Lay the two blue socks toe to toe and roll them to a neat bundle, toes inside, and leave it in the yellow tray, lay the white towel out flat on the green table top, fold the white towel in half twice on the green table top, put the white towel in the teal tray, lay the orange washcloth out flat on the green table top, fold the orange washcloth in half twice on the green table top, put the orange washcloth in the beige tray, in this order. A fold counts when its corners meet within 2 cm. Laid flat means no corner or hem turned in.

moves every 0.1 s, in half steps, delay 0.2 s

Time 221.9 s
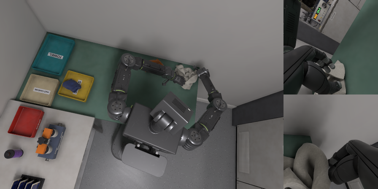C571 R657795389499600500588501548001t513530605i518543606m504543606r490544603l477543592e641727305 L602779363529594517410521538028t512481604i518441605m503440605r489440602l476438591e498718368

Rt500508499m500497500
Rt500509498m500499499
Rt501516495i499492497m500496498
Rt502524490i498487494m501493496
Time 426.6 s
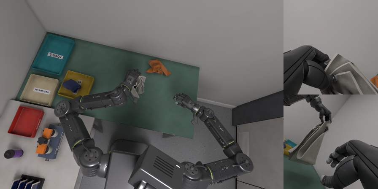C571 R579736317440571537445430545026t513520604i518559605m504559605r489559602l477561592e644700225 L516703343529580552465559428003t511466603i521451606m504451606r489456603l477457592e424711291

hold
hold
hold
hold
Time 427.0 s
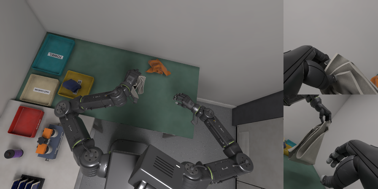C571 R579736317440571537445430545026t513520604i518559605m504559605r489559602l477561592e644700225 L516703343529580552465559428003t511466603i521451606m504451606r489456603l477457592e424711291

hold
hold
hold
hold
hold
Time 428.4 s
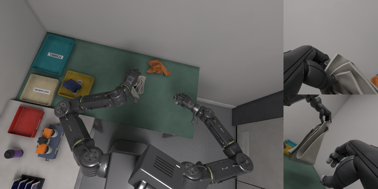C571 R579736317440571537445430545026t513520604i518559605m504559605r489559602l477561592e644700225 L516703343529580552465559428003t511466603i521451606m504451606r489456603l477457592e424711291

hold
hold
hold
hold
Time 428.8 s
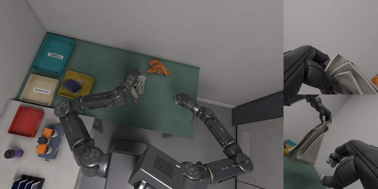C571 R579736317440571537445430545026t513520604i518559605m504559605r489559602l477561592e644700225 L516703343529580552465559428003t511466603i521451606m504451606r489456603l477457592e424711291

R486502496489508509500t500498500i500502500m500502500r500502500l500502500
R472504495479516518500t500492500i500507500m500507500r500508500l500508500
R462506493471522525500t500487500i500513500m500513500r500512500l500513500
R458504491467524526500t500488500i500512500m500512500r500512500l500512500
R457506492465524527500t500492500
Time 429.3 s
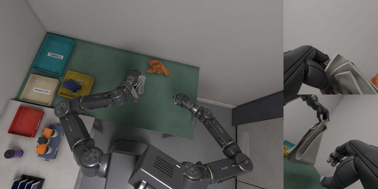C571 R577736317438570536451430552035t513516604i518563605m504563605r489564602l477566592e644701225 L516703343529580552465559428003t511466603i521451606m504451606r489456603l477457592e424711291

R457506492465524527500
R455508491467524529500
R455508491467524529500
R455508491467526529500
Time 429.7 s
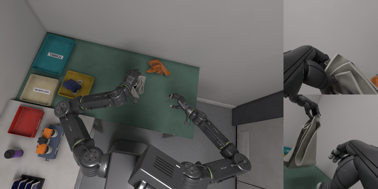C571 R570737316432566532470435570055t512506604i518573605m504573605r489573602l477574592e643703225 L516703343529580552465559428003t511466603i521451606m504451606r489456603l477457592e424711291

R455506491465526527500
R455506491465526527500
R455506491467524529500
R457506490467524529500
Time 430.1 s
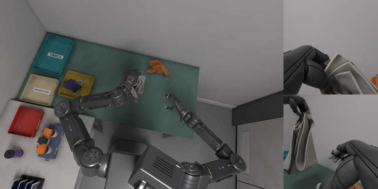C571 R562738315426561530490447584055t512506604i518573605m504573605r489574602l477574592e642710224 L516703343529580552465559428003t511466603i521451606m504451606r489456603l477457592e424711291

R457506490468524527500
R457508490468526527500
R458508491467526529500e461564497
R458508491467526529500
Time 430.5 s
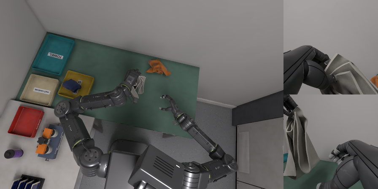C571 R555739314421554529509463593055t512506604i518573605m504573605r489574602l477574592e637719223 L516703343529580552465559428003t511466603i521451606m504451606r489456603l477457592e424711291

R458508491465526527500
R457508492465524527500
R458506491467524526500
R469504492477516520500
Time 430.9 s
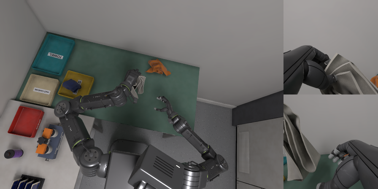C571 R548741313418547531527484595055t512506604i518573605m504573605r489574602l477574592e631730222 L516703343529580552465559428003t511466603i521451606m504451606r489456603l477457592e424711291

R482502494488510510500
hold
hold
hold
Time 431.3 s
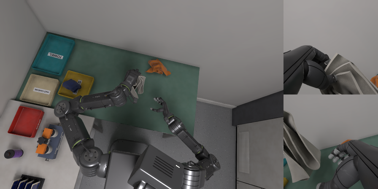C571 R544741312416543533536499593055t512506604i518573605m504573605r489574602l477574592e624738222 L515703343529580552465560428003t511466603i521451606m504451606r489456603l477457592e424711291

hold
R476504512500498500500t500506500i500494500m500495500r500495500l500496500
R454508526500496500500l500492500
R438512538500494500500t500506500i500494500m500495500r500495500
R433514539500494500500t500505500i500495500m500495500r500495500l499499499
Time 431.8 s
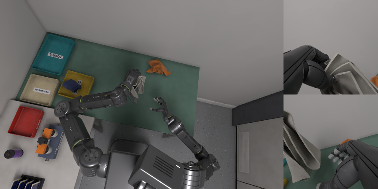C571 R543741313416542533537499593053t513507604i518572605m504572605r489573602l477573592e623739223 L516703343529580552465560428003t511466603i521451606m504451606r489456603l477457592e424711291

R435514535500494500500t500504500m500495500r500495500l499501499
R441512530500494500500i500499500m500499500l500500499
R447512522t501510499i500495500m500498500e460516540
R453512516t500501500i500499500m499500500l500499500
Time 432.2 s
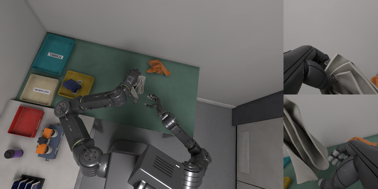C571 R533744319415542531534500594039t513514604i518565605m504565605r489566603l477567592e614744231 L515703343529580552465559428003t511466603i521451606m504451606r489456603l477457592e424711291

R456512514t500508499i500495500m500496500
R459512511t499496500i500502500m500499500
R464512510
R468514509t500495501
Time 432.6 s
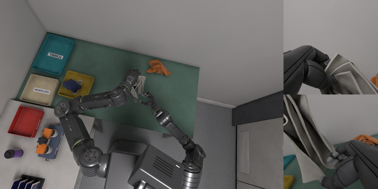C571 R525746323414542529532500595032t513519604i518562605m503564605r489564603l477566592e608747237 L515703343529580552465559428003t511466603i521451606m504451606r489456603l477457592e424711291

R471514506i500501500
R477516504
R486510502
R493506501
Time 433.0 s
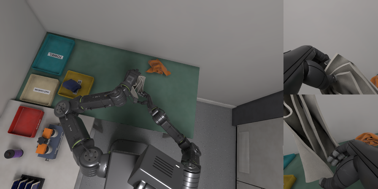C571 R520748325414542529532500595036t512515604i518564605m504563605r489564603l477566592e602749239 L515703343529580552465560428003t511466603i521451606m504451606r489456603l477457592e424711291

hold
hold
hold
hold
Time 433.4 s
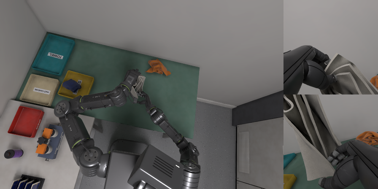C571 R518750325414542529532500595036t513515605i518564605m504563605r489564603l477566592e600750239 L515703343529580552465560428003t511466603i521451606m504451606r489456603l477457592e424711291

hold
hold
R503498497
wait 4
Rt500506500i500496500m500495500r500494500l500495500
hold
Ri500496500m500495500r500494500l500495500
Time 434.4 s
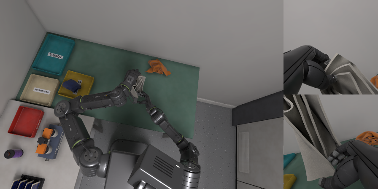C571 R518750325414542529532500595036t513515605i518564605m504563605r489564603l477566592e601750239 L515703343529580552465560428003t511466603i521451606m504451606r489456603l477457592e424711291

Rt500505500i500496500m500495500r500494500l500495500
Rt500505500i500496500m500495500r500494500l500495500
Rt500505500i500496500m500495500r500494500l500495500
Rt500504500i500496500m500495500r500494500l500495500
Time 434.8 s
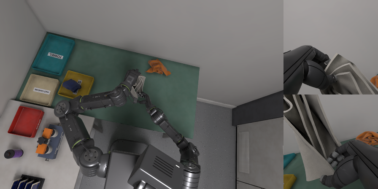C571 R518750325414542529532500595024t513521605i518559605m504557605r489557603l477560592e601750239 L515703343529580552465560428003t511466603i521451606m504451606r489456603l477457592e424711291

Rt500505500i500496500m500495500r500494500l500495500
Rt500505500i500496500m500495500r500494499l500495500
Rt500505500i500496500m500495500r500494499l500494500
Rt500505500i500496500m500495500r500494500l500494500
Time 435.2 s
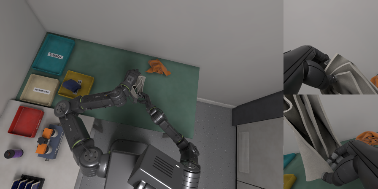C571 R518750325414542529532500595013t513527605i518554605m504551605r489549603l477553592e601750239 L515703343529580552465560428003t511466603i521451606m504451606r489456603l477457592e424711291

Rt500505500i500496500m500495500r500495500l500494500
Rt500505500i500495500m500495500r500495500l500494500
Rt500506500i500495500m500494500l500494500
Rt500508499i500494500m500493499
